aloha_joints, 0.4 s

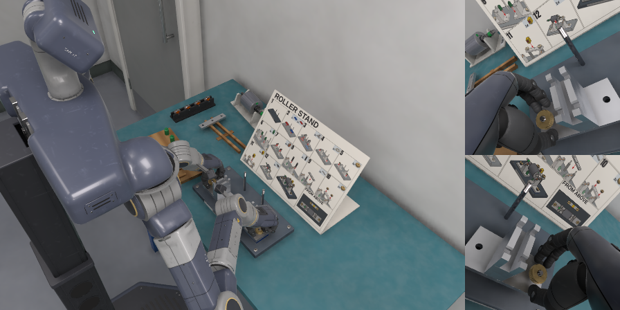R joints 86 44 -126 110 3 -60 59, 400 -206 56, 0 -1 -100, 100 -6 0, 32, tips 15 24 124, 25 70 125, 6 71 125, -10 41 59, -22 41 54. L joints 47 -11 -76 100 -34 -69 42, 399 46 53, -1 -1 -100, -98 -19 1, 32, tips 16 -25 124, 24 -72 125, 6 -71 126, -10 -41 59, -21 -40 53. Torso joints 735. Base. Camera -109 -733 1130, 42 56 -71, 79 -61 0
[0.821, -0.198, -1.333, 1.752, -0.597, -1.201, 0.725, 0.33, 0.016, -0.025, 0.124, 0.024, -0.072, 0.125, 0.006, -0.071, 0.126, -0.010, -0.041, 0.059, -0.021, -0.040, 0.053, 1.496, 0.773, -2.207, 1.926, 0.048, -1.044, 1.031, 0.33, 0.015, 0.024, 0.124, 0.025, 0.070, 0.125, 0.006, 0.071, 0.125, -0.010, 0.041, 0.059, -0.022, 0.041, 0.054, 0.735, 0.000, 0.000, 0.000]

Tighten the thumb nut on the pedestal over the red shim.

[1.324, -0.467, -1.727, 1.551, -1.061, -1.380, 1.218, 0.35, 0.015, -0.022, 0.124, 0.023, -0.070, 0.125, 0.006, -0.072, 0.125, -0.010, -0.041, 0.064, -0.021, -0.039, 0.057, 1.300, 1.181, -2.264, 1.842, 0.522, -0.502, 0.635, 0.34, 0.015, 0.023, 0.125, 0.024, 0.070, 0.125, 0.007, 0.071, 0.125, -0.010, 0.041, 0.065, -0.022, 0.040, 0.058, 0.735, 0.000, 0.000, 0.000]
